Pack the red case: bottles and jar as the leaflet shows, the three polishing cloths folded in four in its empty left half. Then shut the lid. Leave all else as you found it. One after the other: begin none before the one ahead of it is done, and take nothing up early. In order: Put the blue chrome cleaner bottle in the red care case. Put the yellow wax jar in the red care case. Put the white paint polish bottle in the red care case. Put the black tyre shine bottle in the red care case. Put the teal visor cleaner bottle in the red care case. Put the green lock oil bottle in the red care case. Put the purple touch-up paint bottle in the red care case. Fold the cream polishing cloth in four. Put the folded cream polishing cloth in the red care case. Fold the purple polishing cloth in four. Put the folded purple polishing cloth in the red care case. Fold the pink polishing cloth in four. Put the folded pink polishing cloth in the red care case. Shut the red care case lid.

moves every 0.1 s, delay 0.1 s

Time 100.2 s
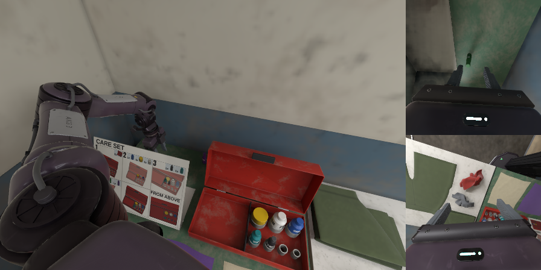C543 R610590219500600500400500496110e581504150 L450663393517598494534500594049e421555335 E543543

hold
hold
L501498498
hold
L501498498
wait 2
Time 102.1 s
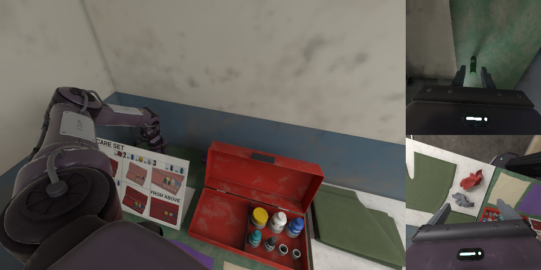C543 R610590219500600500400500496110e581504150 L453677388516599494534500594035e424559336 E543543

hold
hold
hold
L500499499500500500495
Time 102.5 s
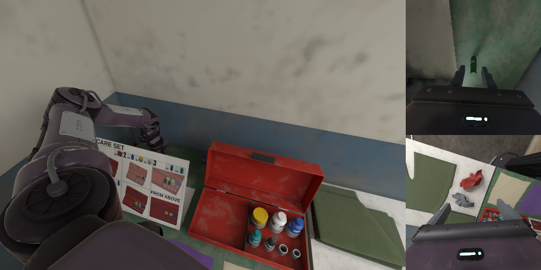C543 R610590219500600500400500496110e581504150 L453677388516599495534500594038e424559336 E543543

hold
hold
L500498498500500500504
hold
L500499499500500500494
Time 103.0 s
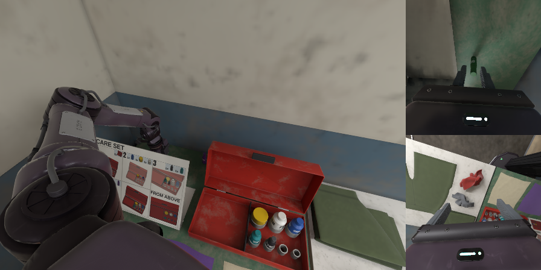C543 R610590219500600500400500496110e581504150 L453677388516599494534500594032e424559336 E543543

hold
L500499499500500500494
hold
L500499499500500500494
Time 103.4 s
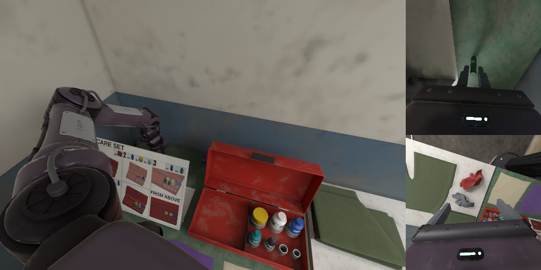C543 R610590219500600500400500496110e581504150 L453677388516599494534500594020e424559336 E543543

hold
L500499498500500500495
hold
hold
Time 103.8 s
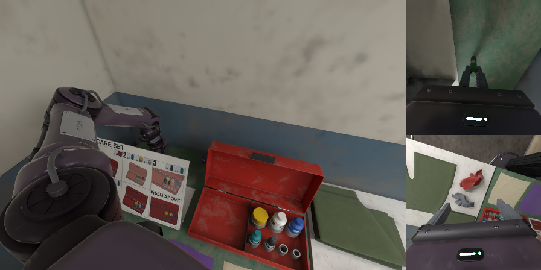C543 R610590219500600500400500496110e581504150 L453677388516599494534500594013e424559336 E543543

hold
L501488501500500499496
L502476504501501499504
L503464508
L504456511
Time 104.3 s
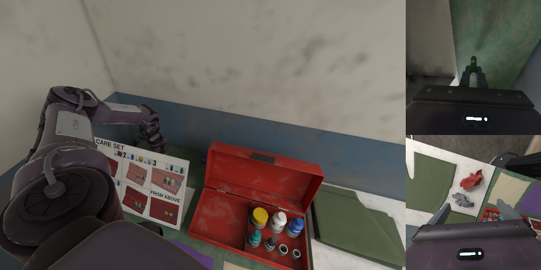C543 R610590219500600500400500496110e581504150 L453672389517598495534499594013e422557335 E543543

L508452510
L511452506
L514453502
L516453498
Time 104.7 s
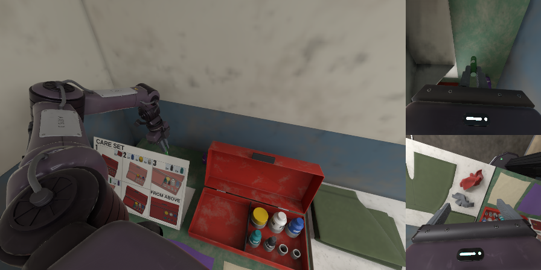C543 R610590219500600500400500496110e581504150 L456652394517598495535499594013e419553333 E543543

L520455493
L523458488
L527462484
L529466481e503492501
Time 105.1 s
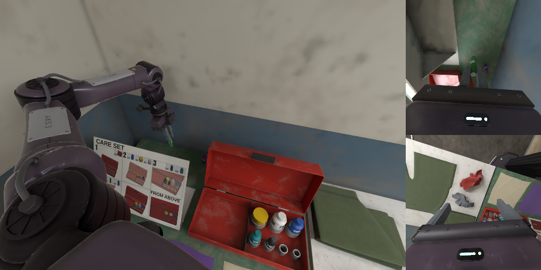C543 R610590219500600500400500496110e581504150 L465633391517598495535499594013e417551332 E543543

Re501498502 L527471481e504486502
L524476483e506483502
L522476484e506483502
L524475480e507481502
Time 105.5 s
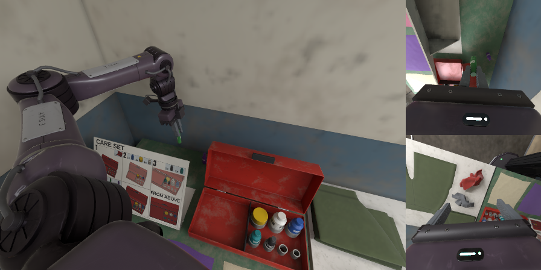C543 R610590219500600500400500496110e581504150 L477620384516599495535499594013e418546332 E543543

L528476475499499500500e507483502
L529484469500498500500e504490501
L529493463500497500500e503495501
L529499460500496499500e503496501
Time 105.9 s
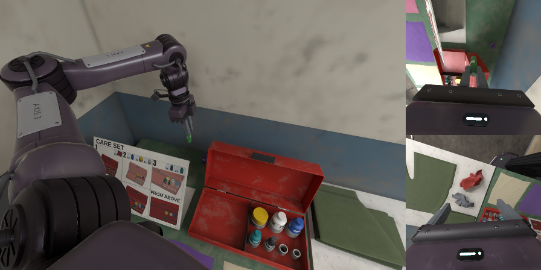C543 R610590219500600500400500496110e580504150 L488611374516599495533499594013e419540332 E543543

L529501458499496499500
L529502458499496499500
L529502459500496499500
L529503460500496500500
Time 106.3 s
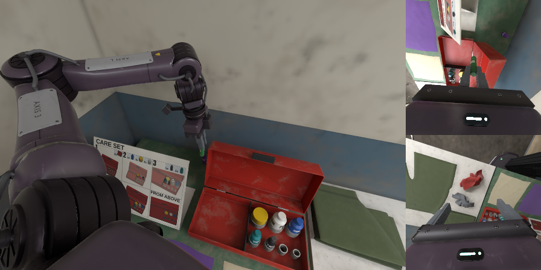C543 R610590219500600500400500496110e581504150 L501611356517599496527500596013e421538333 E543543

L531505462499497500500
L535508465499498499500e532482511
L538510469500498499500e540480511
L539511471
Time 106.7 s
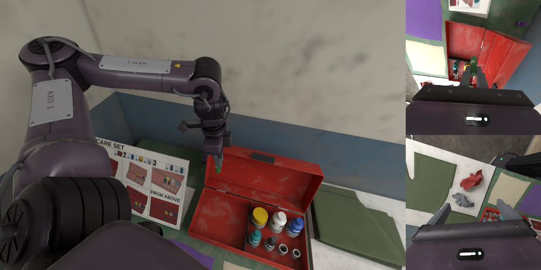C543 R610590219500600500400500496110e581504151 L515614340516599496522500598013e431532338 E543543

L540512472500499499500
L540512472
L539512473500498499500
L539512473e552497501
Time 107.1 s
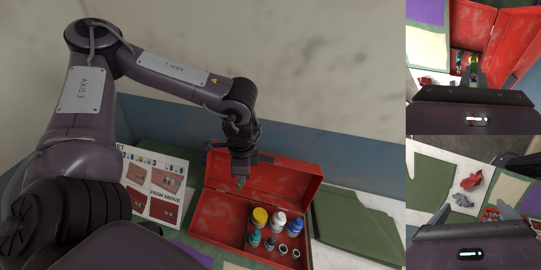C543 R610590219500600500400500496110e580504151 L530619329516599497520499598013e452527342 E543543

L540512473500499499500e553499498
L539512472500499499500e552503495
L539513472500498499500e550506492
L538513473e548508489
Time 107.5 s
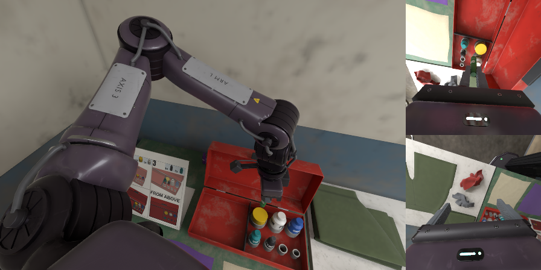C543 R609590219500600500400500496110e580504150 L550625316517599498518499598013e475527341 E543543

L538512473500499500500e547510486
L538512473500499500500e545510483
L537513474500499499500e542513481
L532518477500499499500e537516481
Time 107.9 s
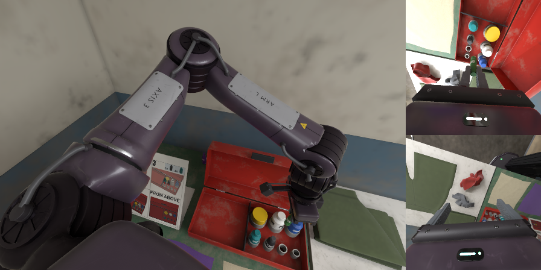C543 R609590219500600500400500496110e580504150 L568631304516599498516499599013e496530335 E543543

L526525482
L516534490500499499500
L508543495
L504547498e515529491
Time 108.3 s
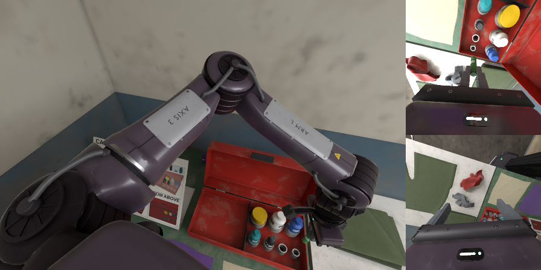C543 R609590219500600500400500496110e579504151 L579640296517599498515500599013e509539328 E543543

L504546499e514528490
L503538499
L501527499
L500513499
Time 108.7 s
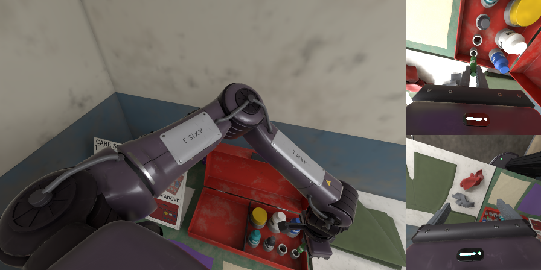C543 R609590219500600500400500496110e580504150 L582661295517599498514500599013e515552324 E543543

hold
L498499501
hold
hold
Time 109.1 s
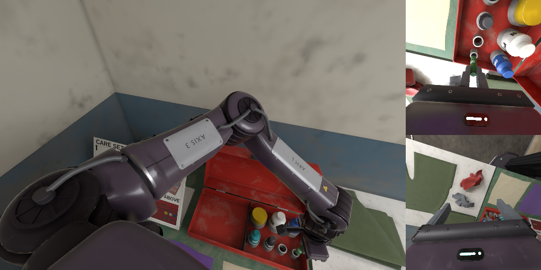C543 R609591219500600500400500496110e580504151 L583666295517598498514499599013e516555323 E543543

hold
hold
L498500500
L497500501
L496500501
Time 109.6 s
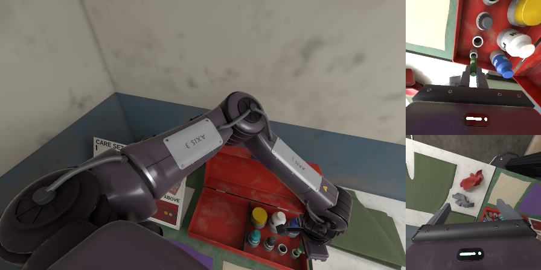C543 R609591219500600500400500496110e580504151 L583667295517598498514499599013e516555323 E543543

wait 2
L499499500
hold
L499501500
L499504499499500500500
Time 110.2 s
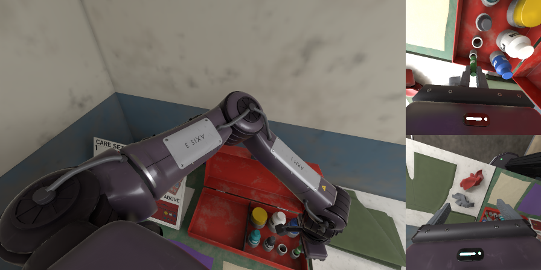C543 R609591219500600500400500496110e580504151 L582667295517598498514499599013e515555324 E543543

L498505499
L498504500
L499504500
L499505500
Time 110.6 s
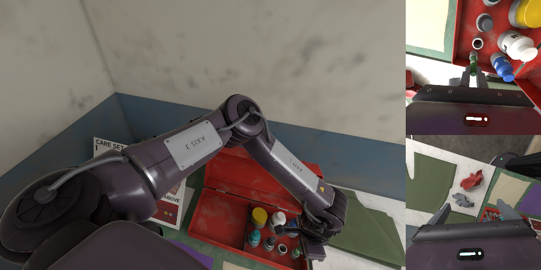C543 R609591219500600500400500496110e580504151 L582669295517598497514500599013e515556323 E543543

L499505500
L499505500
L498505500
L498505499
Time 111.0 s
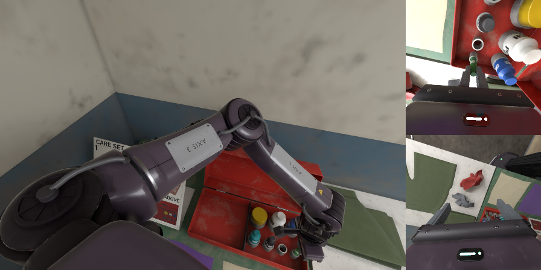C543 R609591219500600500400500496110e580504151 L582672295517598497514500599013e516558323 E543543

L499504499
L499504500
L498505500
L498505500
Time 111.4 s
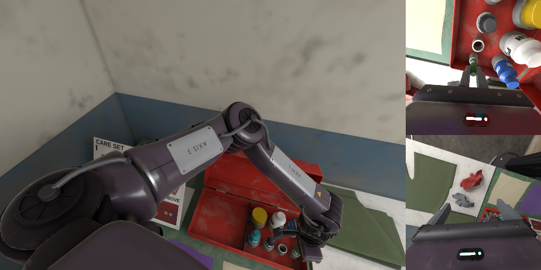C543 R609591219500600500400500496110e580504151 L582674295517598497514500599013e516560322 E543543

L499505500
L499504500e504503496
L498503500e504499496
L499499500e502501498
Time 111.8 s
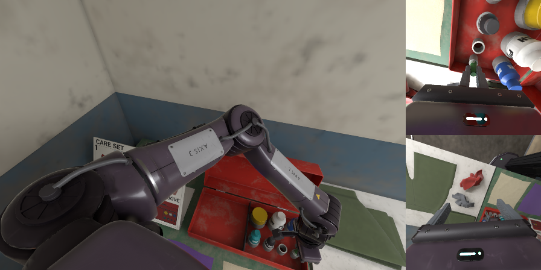C543 R609590219500600500400500496110e580504151 L583676295517598497514500599013e517561321 E543543

Le499504500
hold
hold
L498499500
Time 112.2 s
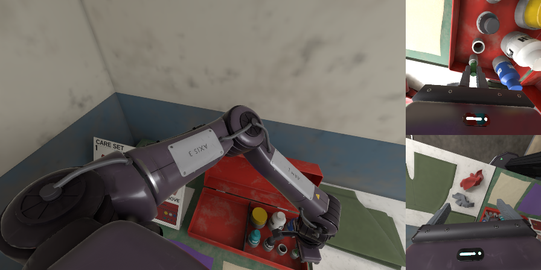C543 R609591219500600500400500496110e580504151 L583676295517598497514500599013e516562321 E543543

hold
L498499500500500500515
hold
hold
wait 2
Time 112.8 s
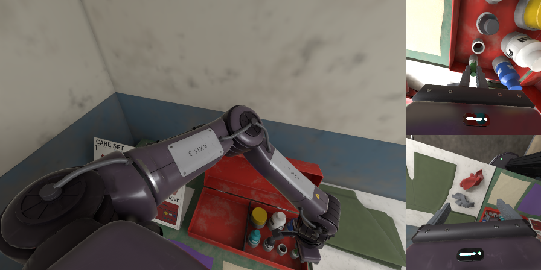C543 R609591219500600500400500496110e580504151 L582676295517598497514500599018e516561322 E543543

hold
hold
hold
L497489500
L494478501
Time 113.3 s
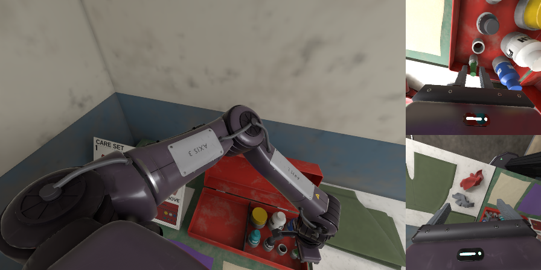C543 R609591219500600500400500496110e580504151 L582676295517599497514500599028e516561322 E543543

L490467503
Re501499502 L484460506500499500504e486472515
L477462512500496500500e480471518
L470468517500494500507
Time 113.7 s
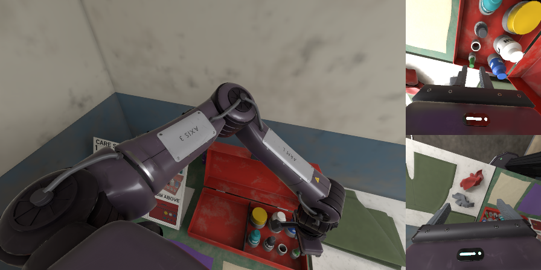C543 R609591219500600500400500496110e579504151 L577661297518598498513500599028e511552327 E543543

L465471520500494501500
L464472521500494501504
L464473521500493500500e462480518
L464474522500493500500e461481515
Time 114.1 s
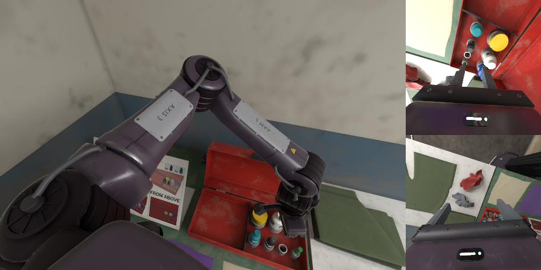C543 R609590219500600500400500496110e580504150 L563648306517598500503500600039e497542337 E543543

L464476524500493501500e459484513
L464477526500492501504e458487510
L465480529500491500500e455489508
L465481530500490500500e455492505
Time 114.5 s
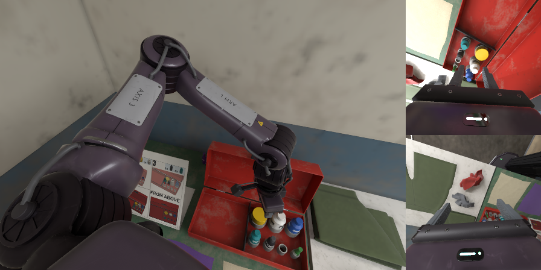C543 R609590219500600500400500496110e580504151 L548637317517598502491500600043e479534343 E543543

L465482531500490501500e455494503
L465482531500490501504e455496500
L465482531500490500500e455498497
L465482530500490500500e455502495
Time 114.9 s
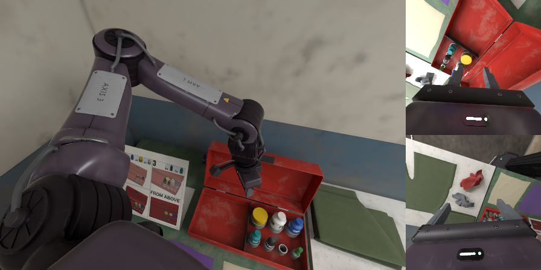C543 R609590219500600500400500496110e580504150 L533629331517598504476500597047e458532344 E543543

L466481530500490500500e459503492
L466482531500490501503e462504491
L467483531500490501500e466508491
L468484531500490501500e469507490
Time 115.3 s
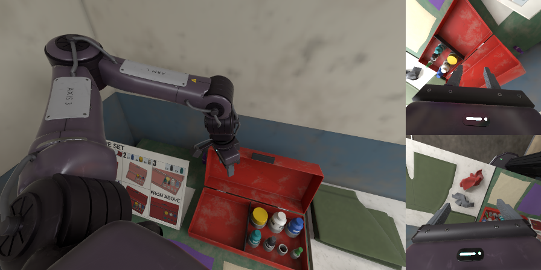C543 R609590219500600500400500496110e580504150 L520622343516598506463500593050e438533340 E543543

L472489533500489501500
L476494534500487502500
L480498535499485502500
L482499536499485502504
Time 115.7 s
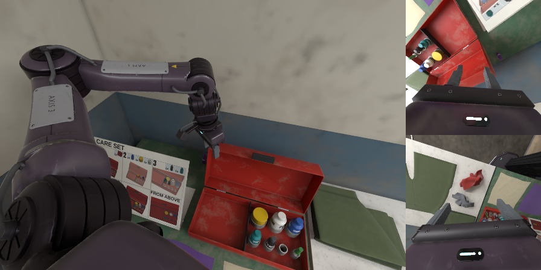C543 R610590219500600500400500496110e581504151 L507617360513599508445501583050e427537337 E543543

L482500536499485502500
L482500536499485502505e505496502
L481500535499485502500e508495503
L482499535499485501506e510496504
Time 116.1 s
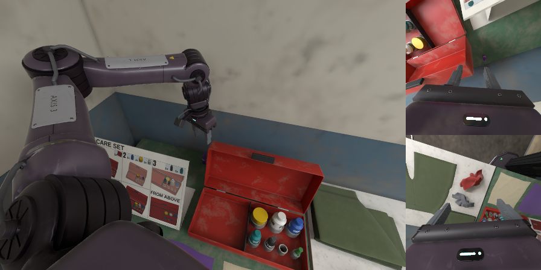C543 R610590219500600500400500496110e580504150 L499618376509599508427501568054e428537337 E543543

L482500535499485501500e512496505
L483502534499486502500
L487511532499487502500
L492521528498488502500
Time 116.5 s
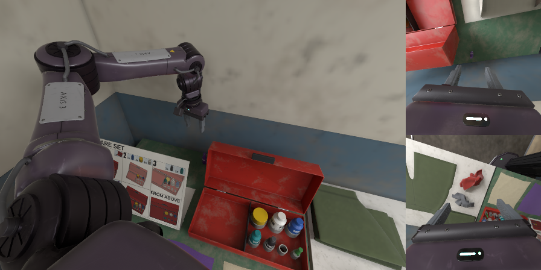C543 R610591219500600500400500496110e581504150 L491619392505600507414501551056e432536339 E543543

L497531525497489502500
L501538522496490502500
L503542518497491502500e538524512
L506542514498493501500e535531509
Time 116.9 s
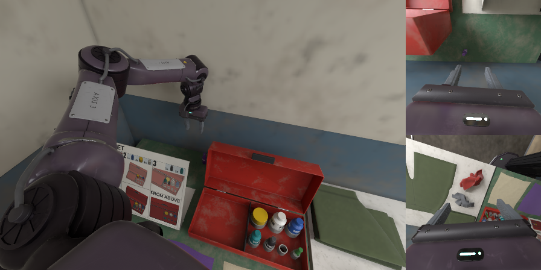C543 R610591219500600500400500496110e580504150 L490634403501600501407500536056e446539344 E543543

L509543506499496500500
L512543500500499500500
L512535498
L510526498
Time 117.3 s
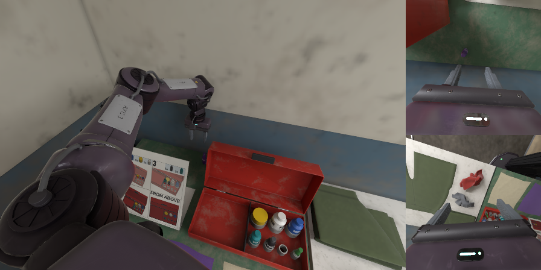C543 R609590219500600500400500496110e580504150 L495653406500600499405500531056e459552346 E543543

L506521497
L504520497
L503520498
L504521497
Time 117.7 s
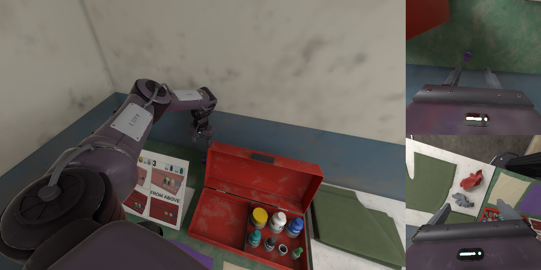C543 R609591219500600500400500496110e580504150 L497664405500600500405500531056e465559346 E543543

L504521496
L504520495500500500497
L505519494
L505519493500500500494
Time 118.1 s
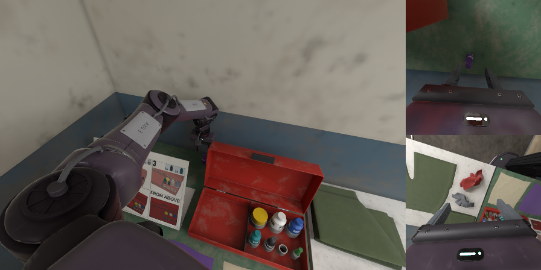C543 R609591219500600500400500496110e580504150 L500673404500600499405500531056e470566345 E543543

L504520492
L503519493
L501511495
hold
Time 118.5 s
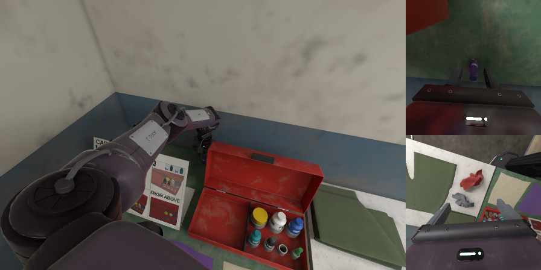C543 R609591219500600500400500496110e580504150 L501682402500600499405500531050e474572342 E543543

hold
L499498498501500500503
hold
L499499499500500500494
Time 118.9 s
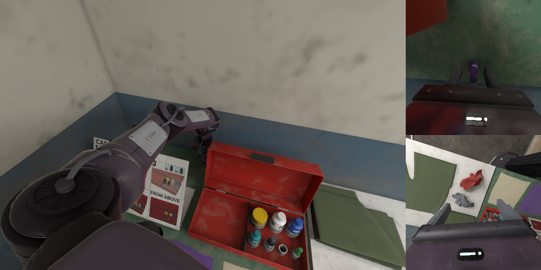C543 R609591219500600500400500496110e580504150 L501682402500600500405500531050e474573342 E543543

L499499499
L500499498500500500494
hold
L499498498500500500494
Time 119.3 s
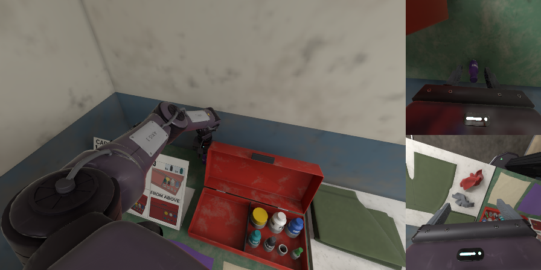C543 R609591219500600500400500496110e580504150 L502682402499600500405500531045e474573342 E543543

L499498498500500500494
L499499498500500500494
L499499498500500500494
L499499498500500500494
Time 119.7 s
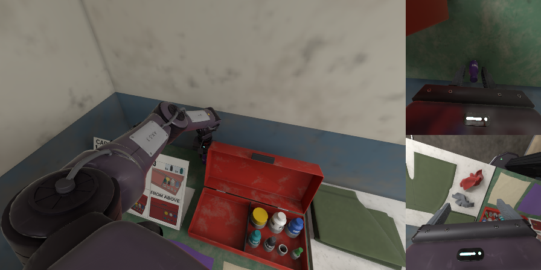C543 R609591219500600500400500496110e580504150 L502682402499600500405500531038e475573342 E543543

hold
hold
L499499498500500499494
hold
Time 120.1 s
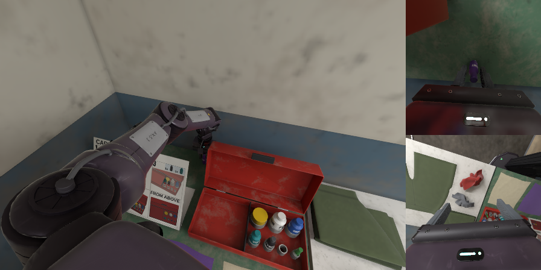C543 R609591219500600500400500496110e580504150 L502682402500600500405500531026e474573342 E543543

L499498499500500500494
hold
L499499498500500500494
hold
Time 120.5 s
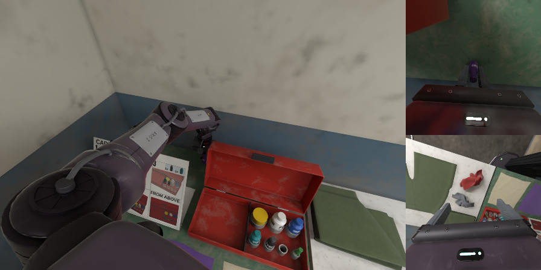C543 R609591219500600500400500496110e580504150 L502682402500600499405500531020e475573342 E543543

L499499498500500500494
hold
hold
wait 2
L499498497
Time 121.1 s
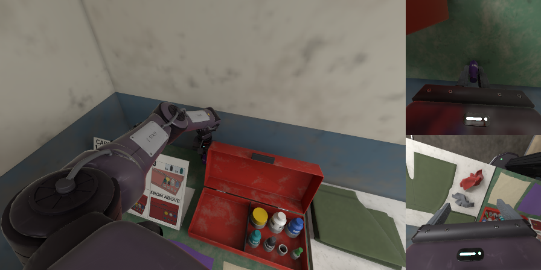C543 R609591219500600500400500496110e580504150 L502682402500600499405500531020e475573342 E543543

hold
hold
hold
L497488500501500500500
